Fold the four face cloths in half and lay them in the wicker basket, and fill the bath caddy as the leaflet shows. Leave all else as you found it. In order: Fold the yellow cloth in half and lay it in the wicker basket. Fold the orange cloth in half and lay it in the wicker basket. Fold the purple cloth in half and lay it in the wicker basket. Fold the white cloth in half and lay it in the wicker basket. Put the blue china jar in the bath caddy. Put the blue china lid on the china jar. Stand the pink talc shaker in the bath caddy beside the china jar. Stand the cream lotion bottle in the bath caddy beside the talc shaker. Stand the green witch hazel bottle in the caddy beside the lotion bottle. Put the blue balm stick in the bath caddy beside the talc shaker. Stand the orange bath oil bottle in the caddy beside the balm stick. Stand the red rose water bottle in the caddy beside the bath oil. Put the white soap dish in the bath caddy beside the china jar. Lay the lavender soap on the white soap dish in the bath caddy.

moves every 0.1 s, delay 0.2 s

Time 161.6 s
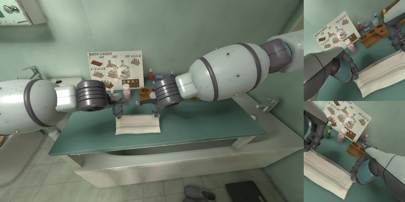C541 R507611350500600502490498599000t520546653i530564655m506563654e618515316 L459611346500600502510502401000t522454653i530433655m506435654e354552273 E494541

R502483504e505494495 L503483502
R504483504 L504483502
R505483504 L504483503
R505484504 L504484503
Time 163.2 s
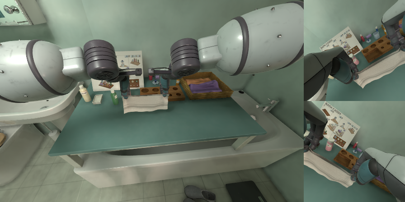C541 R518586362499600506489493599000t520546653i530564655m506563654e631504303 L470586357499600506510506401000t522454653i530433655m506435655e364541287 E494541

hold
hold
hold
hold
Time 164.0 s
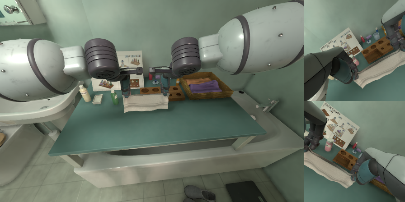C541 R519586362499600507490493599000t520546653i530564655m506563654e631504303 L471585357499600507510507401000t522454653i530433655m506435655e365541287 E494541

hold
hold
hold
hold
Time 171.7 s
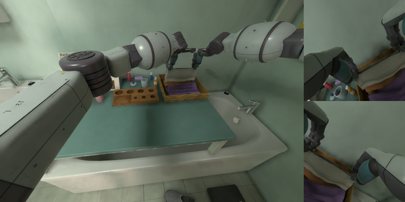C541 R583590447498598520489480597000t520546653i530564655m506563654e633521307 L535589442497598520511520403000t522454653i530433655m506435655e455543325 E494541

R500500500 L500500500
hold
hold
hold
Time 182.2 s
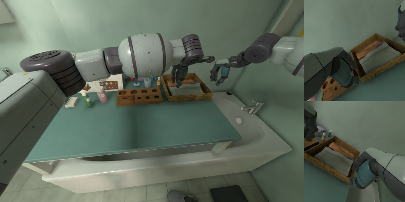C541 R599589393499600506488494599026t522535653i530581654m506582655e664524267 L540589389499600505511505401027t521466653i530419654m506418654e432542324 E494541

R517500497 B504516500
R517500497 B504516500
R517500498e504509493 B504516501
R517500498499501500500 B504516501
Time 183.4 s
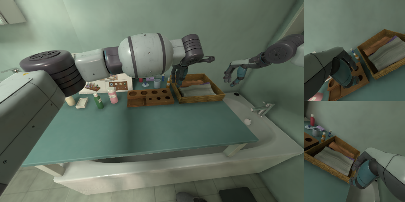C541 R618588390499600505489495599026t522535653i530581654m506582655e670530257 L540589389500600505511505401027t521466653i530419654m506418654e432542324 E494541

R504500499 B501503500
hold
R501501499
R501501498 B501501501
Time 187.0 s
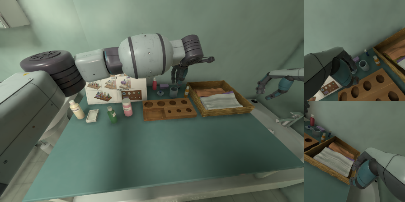C541 R648589361499600505489495599026t522535653i530581654m506582655e677554223 L540590389500600505511505401027t521466653i530419654m506418654e432542323 E494541

Re500501499
R500500499
hold
hold
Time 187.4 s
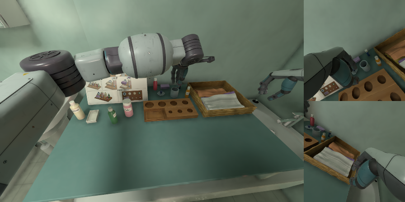C541 R650589360499600505489495599026t522535653i530581654m506582655e677554221 L540589389500600505511505401027t521466653i530419654m506418654e433542323 E494541

hold
R500500501
hold
hold
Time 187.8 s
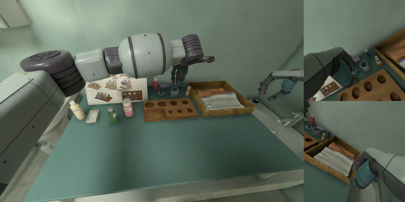C541 R650589360499600505489495599026t522535653i530581654m506582655e677554221 L540589389499600505511505401027t521466653i530419654m506418654e433542323 E494541

hold
L500501502500502500500t500503500i500497500m500497500
L501503506500505500500t500506500i500494500m500494500
L501505510499508500500t500509500i500490500m500491500
L501507512499509500500t500511500i500489500m500489500
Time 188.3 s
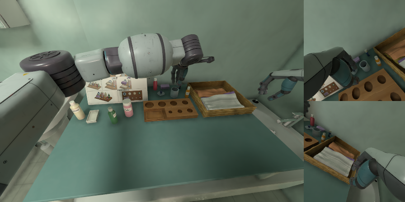C541 R650589360499600505489495599026t522535653i530581654m506582655e677554222 L540589389499600505510505401027t521466653i530418654m506418654e432542323 E494541

L501507512500510500500t500511500i500489500m500489500
L502507512500511500500t500512500i500489500m500489500
L502506512500511500500t500512500i500489500m500489500
L501506512499510500500t501511500i500489500m500489500
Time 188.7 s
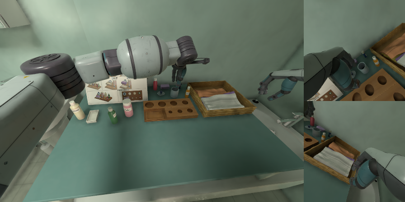C541 R650589360499600505489495599026t522535653i530581654m506582655e677554222 L541592393499600504497504400051t521477653i530406655m506406654e431544323 E494541

L502505512499510499500e496502499
L503505512500511499500
L503505512500511500500t500502500
L502506512500510500500
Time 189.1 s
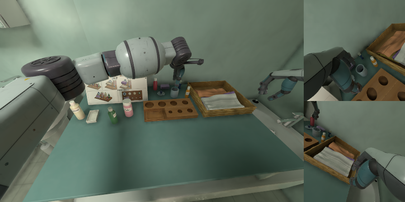C541 R650589360499600505489495599026t522535653i530581654m506582655e677554222 L542595399500600503480503402078t522491653i530392655m506392654e431546323 E494541

L502506512499510499500
L502507512499511499500
L502507512500511500500
L502507512500510500500
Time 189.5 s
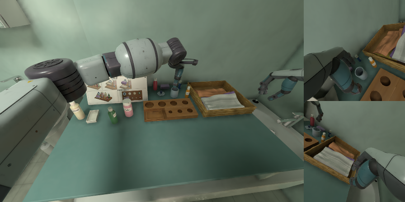C541 R650588360499600505489495599026t522535653i530581654m506582655e677554222 L543597404500600501464501407080t521493653i530392655m506392654e431548323 E494541

L503506512500510500500
L504507511499511500500
L504507511499511500500
L503507512500510499500e508504501
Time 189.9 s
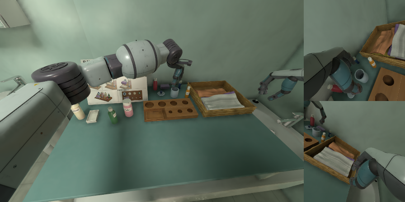C541 R650588360499600505489495599026t522535653i530581654m506582655e677554222 L544600409500600501450501413080t521493653i530392655m506392654e434550323 E494541

L501505510500508499500
L501504507500506500500
L501503503500503500500
hold
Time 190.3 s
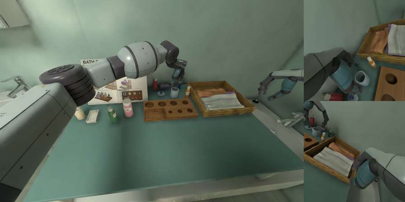C541 R650589360499600505489495599026t522535653i530581654m506582655e677554222 L545603414500600500439500421080t521493653i530392655m506392654e437552324 E494541

hold
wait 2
L499500501
hold
L499501501
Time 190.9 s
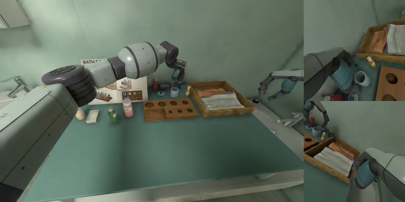C541 R650589360499600505489495599026t522535653i530581654m506582655e677554222 L545603414500600500437500422080t521493653i530392655m506392654e438553324 E494541

hold
hold
hold
L500503500
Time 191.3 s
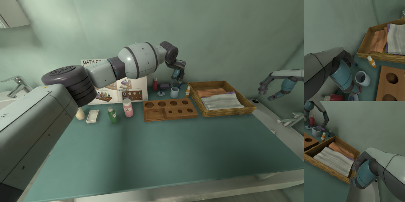C541 R650589360499600505489495599026t522535653i530581654m506582655e677554222 L545604414500600500437500422080t521493653i530392655m506392654e438553324 E494541

L500508500
L501513501
L501516501
L500517501
L499517501
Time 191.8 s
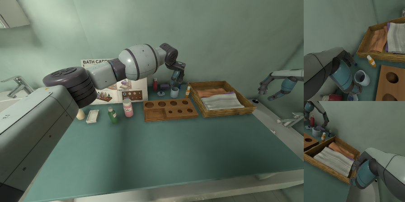C541 R650589360499600505489495599026t522535653i530581654m506582655e677554222 L545606415500600500437500422080t521493653i530392655m506392654e438555324 E494541

L499517501
L499518501e500506499
L499518501
L499517500
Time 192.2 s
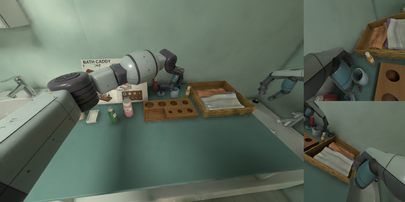C541 R650589360499600505489495599026t522535653i530581654m506582655e677554222 L545614415500600500437500422080t521493653i530392655m506392654e439559323 E494541

L500515499
L500510500
L500506500500501500500
hold
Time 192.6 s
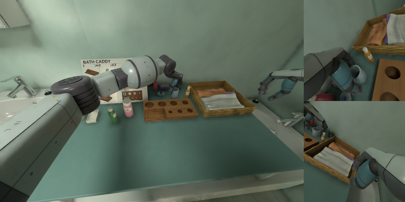C541 R650589360499600505489495599026t522535653i530581654m506582655e677554222 L544620415500600500437500422080t521493653i530392655m506392654e439562323 E494541

L501500500500500500500
hold
Lt500497500i500502500m500502500
Lt500494500i500505500m500505500
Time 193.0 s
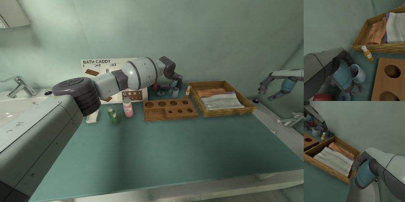C541 R650589360499600505489495599026t522535653i530581654m506582655e677554222 L545622415500600500437500423080t521493653i530392655m506392654e439563322 E494541

Li500505500
Lt500495500i500505500m500505500
Lt500495500i500505500m500505500
Li500505500m500505500
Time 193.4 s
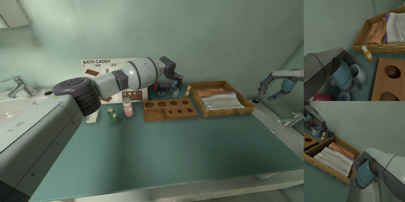C541 R650589360499600505489495599026t522535653i530581654m506582655e677554222 L545622415500600500437500422072t521488653i530396655m506396654e440563322 E494541

Lt500496500i500505500m500505500
Lt500496500i500505500m500505500
Lt500496500i500505500m500505500
Lt500496500i500505500m500505500
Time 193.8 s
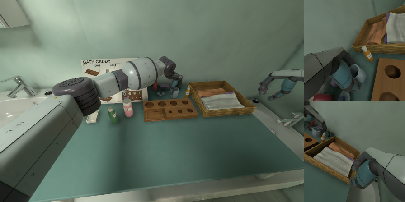C541 R650589360499600505489495599026t522535653i530581654m506582655e677554222 L545622415500600500437500422060t522483653i530402655m506402654e440563323 E494541

Lt500496500i500505500m500505500
Lt500496500i500499500m500505500
Lt500501500m500505500
Lt500499500i500501500m500501500
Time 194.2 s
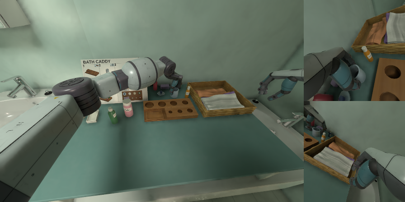C541 R650589360499600505489495599026t522535653i530581654m506582655e677554222 L545622415500600500437500422052t522480653i530406655m506408654e440563322 E494541

Lt500493499i500506499m500502499
Lt501485498i500511499m500503499
Lt501481497i500512498m500505498
hold
Lt501482497i499513498m500506499
hold
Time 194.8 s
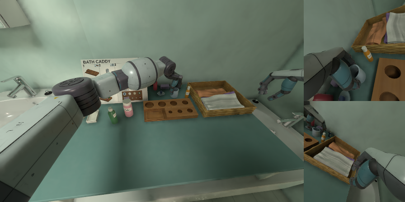C541 R650589360499600505489495599026t522535653i530581654m506582655e677554222 L545622415500600500437500422049t521478653i530407655m506410654e440563322 E494541

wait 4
L500496499
L500492499
L500487500
L500485500
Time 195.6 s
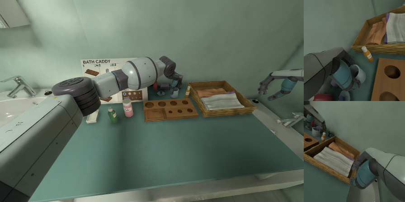C541 R650589360499600505489495599026t522535653i530581654m506582655e677554222 L545622415500600500437500422048t521478653i530408655m505411654e439563322 E494541

L500483500
L499483499
L495482495e491488501
L490481491e484487500
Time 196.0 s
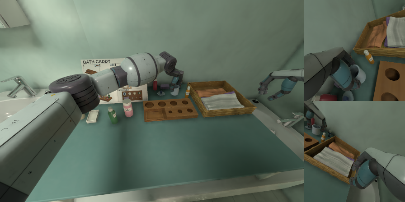C541 R650589360499600505489495599026t522535653i530581654m506582655e677554222 L545615415500600500437500422048t521478653i530408655m505411655e439561323 E494541

L484481486
L480484482
L477489480
L475494480
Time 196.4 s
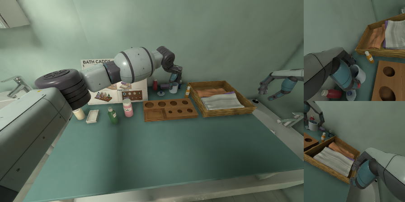C541 R650589360499600505489495599026t522535653i530581654m506582655e677554222 L540608410500600500437500422048t521478653i530408655m505411655e432556322 E494541

L469498478e462498490
L464499475e457498487
L461500474e457500485
L460503474e457502482
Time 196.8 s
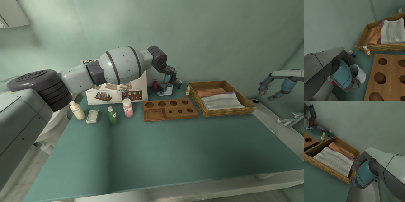C541 R650589360499600505489495599026t522535653i530581654m506582655e677554221 L528606401500600501437501422048t521478653i530408655m505411655e417555319 E494541

L461503475e459502481
L463502476e461501480
L467501479e467501482
L472500483e473500484
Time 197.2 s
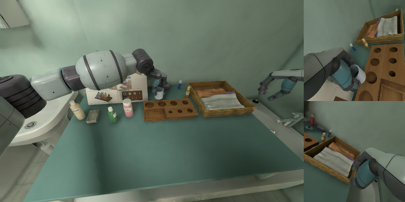C541 R650589360499600505489495599026t522535653i530581654m506582655e677554222 L512606390500600501437501422048t521478653i530408655m505411655e399556311 E494541

L479503487e481501488
L485506492e487502491
L489511494e492504494
L491513495
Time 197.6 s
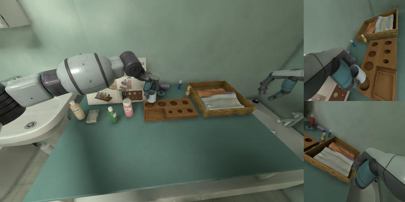C541 R650588360499600505489495599026t522535653i530581654m506582655e677554222 L502607384500600501437501422048t521478653i530408655m505411655e386556304 E494541

L495511496
L497508498
hold
hold
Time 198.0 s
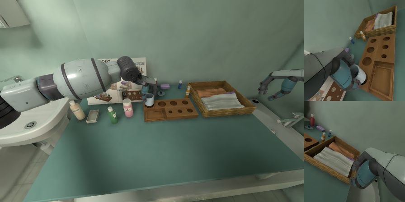C541 R650589360499600505489495599026t522535653i530581654m506582655e677554221 L498611382500600500437500422048t521478653i530408655m505411655e383558301 E494541

L501500500
hold
hold
hold
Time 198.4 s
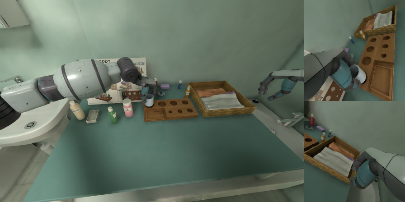C541 R650589360499600505489495599026t522535653i530581654m506582655e677554222 L498612382500600500437500422048t521478653i530408655m505411655e383559301 E494541

L500501499
L501503498
L501505499
L500504500
L500503500
L500502500
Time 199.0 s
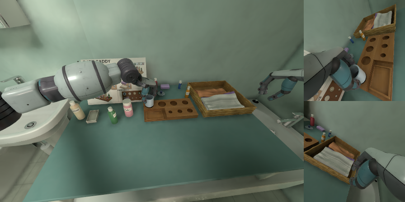C541 R650589360499600505489495599026t522535653i530581654m506582655e677554222 L498614381500600500437500422048t521478653i530408655m505411655e383560301 E494541

L500502500
L500502500
L500502500
L500502500
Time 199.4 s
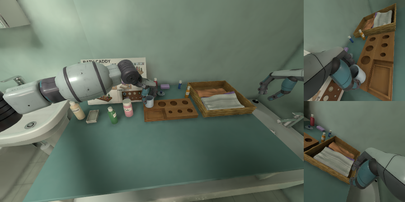C541 R650589360499600505489495599026t522535653i530581654m506582655e677554222 L498615381500600500437500422048t521478653i530408655m505411655e383560301 E494541

L500502500
L500503500
L500503500
L500503500
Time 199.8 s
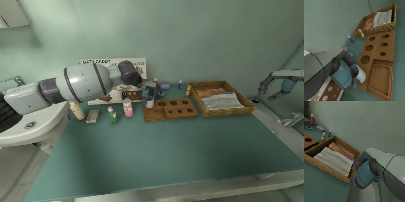C541 R650589360499600505489495599026t522535653i530581654m506582655e677554222 L498616381500600500437500422048t521478653i530408655m505411655e383561301 E494541

hold
hold
hold
L500502500
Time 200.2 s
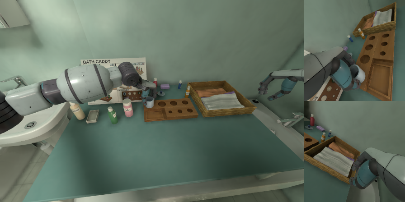C541 R650589360499600505489495599026t522535653i530581654m506582655e677554222 L498617381500600500437500422048t521478653i530408655m505411655e383562301 E494541

L500504500
L500505500
L500504500
L500504500
L500504500
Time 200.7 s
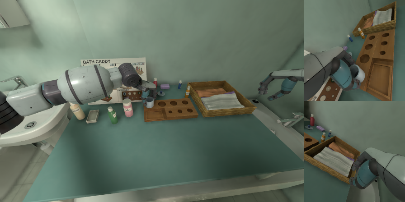C541 R650589360499600505489495599026t522535653i530581654m506582655e677554222 L498619381500600500437500422048t521478653i530408655m505411655e383563301 E494541

L501503500
L501503500
L500503500
L499504500
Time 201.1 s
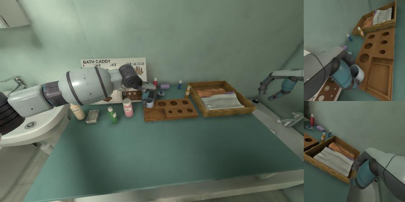C541 R650589360499600505489495599026t522535653i530581654m506582655e677554222 L498620381500600500437500422048t521478653i530408655m505411654e383563301 E494541

L499505500
hold
L499505500
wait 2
L500504500
L500503500
L500501500e500496501
L500500500
L500499500
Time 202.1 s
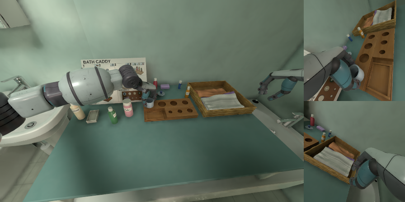C541 R650589360499600505489495599026t522535653i530581654m506582655e677554222 L498621381500600500437500422048t521478653i530408655m505411654e383564301 E494541

L499497500
hold
hold
hold
